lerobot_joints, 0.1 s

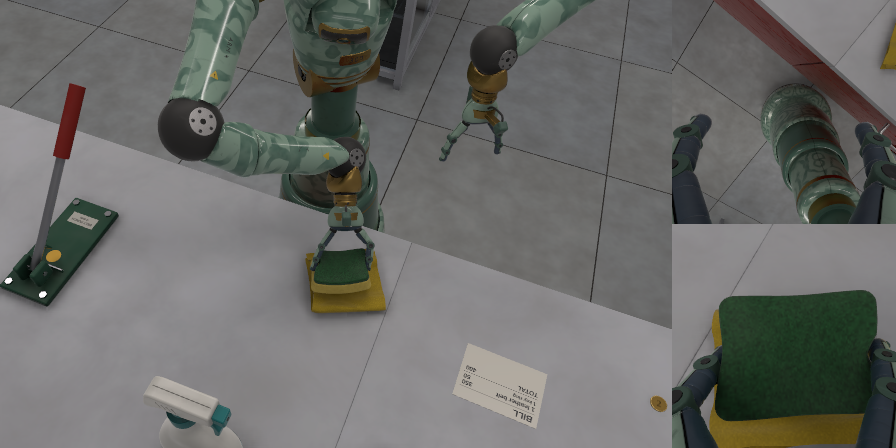R joints 69 39 -114 116 9 -87 -149, 382 -147 53, 69 -27 -67, -36 -93 0, 76, tips 0 -35 96, 0 52 96. L joints 115 39 -126 129 -103 58 -9, 329 92 172, 20 -8 -98, -18 -98 4, 83, tips 0 47 97, 0 -47 97. Torso joints 471. Camera 804 -387 825, -53 27 -81, 40 91 4
{"right_j1.pos": 68.9, "right_j2.pos": 39.5, "right_j3.pos": -114.4, "right_j4.pos": 115.9, "right_j5.pos": 8.8, "right_j6.pos": -87.3, "right_j7.pos": -149.2, "right_grip.pos": 91, "right_thumb_x.pos": 0.0, "right_thumb_y.pos": -34.6, "right_thumb_z.pos": 96.5, "right_index_x.pos": 0.0, "right_index_y.pos": 52.3, "right_index_z.pos": 95.5, "left_j1.pos": 114.5, "left_j2.pos": 39.5, "left_j3.pos": -126.4, "left_j4.pos": 129.4, "left_j5.pos": -103.2, "left_j6.pos": 57.8, "left_j7.pos": -9.1, "left_grip.pos": 100, "left_thumb_x.pos": 0.0, "left_thumb_y.pos": 47.4, "left_thumb_z.pos": 96.6, "left_index_x.pos": 0.0, "left_index_y.pos": -46.6, "left_index_z.pos": 96.6, "t1.pos": 471.1}

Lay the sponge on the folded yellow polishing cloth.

{"right_j1.pos": 68.8, "right_j2.pos": 39.3, "right_j3.pos": -114.4, "right_j4.pos": 115.7, "right_j5.pos": 8.8, "right_j6.pos": -87.2, "right_j7.pos": -149.2, "right_grip.pos": 74, "right_thumb_x.pos": 0.0, "right_thumb_y.pos": -31.0, "right_thumb_z.pos": 96.6, "right_index_x.pos": 0.0, "right_index_y.pos": 47.6, "right_index_z.pos": 97.1, "left_j1.pos": 114.5, "left_j2.pos": 39.5, "left_j3.pos": -126.4, "left_j4.pos": 129.4, "left_j5.pos": -103.2, "left_j6.pos": 57.8, "left_j7.pos": -9.1, "left_grip.pos": 100, "left_thumb_x.pos": 0.0, "left_thumb_y.pos": 46.7, "left_thumb_z.pos": 97.0, "left_index_x.pos": 0.0, "left_index_y.pos": -46.4, "left_index_z.pos": 96.9, "t1.pos": 471.2}
